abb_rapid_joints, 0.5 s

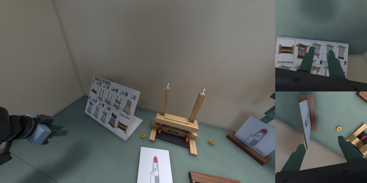R joints 151 70 -116 72 -74 91 149, 522 -555 236, 9 14 -99, -53 85 7, 74. L joints 73 75 -36 131 67 -73 16, 492 326 185, 55 -16 -82, 51 84 18, 30. Torso joints 359. Base. Camera 221 0 543, 86 0 -52, 0 -100 0
T_ROB_R: MoveAbsJ [150.5,70.3,-115.7,72.4,-73.5,90.5,149.2], vmax, fine, tool0;
T_ROB_R: g_MoveTo 73.9;
T_ROB_L: MoveAbsJ [73.2,75.0,-36.4,130.6,66.9,-73.2,16.0], vmax, fine, tool0;
T_ROB_L: g_MoveTo 29.6;
Set_torso [358.6];
Set_base [0.0,0.0,0.0];

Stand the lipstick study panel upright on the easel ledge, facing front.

T_ROB_R: MoveAbsJ [147.9,66.8,-117.9,65.1,-78.0,92.8,151.4], vmax, fine, tool0;
Set_base [-0.2,0.0,0.0];
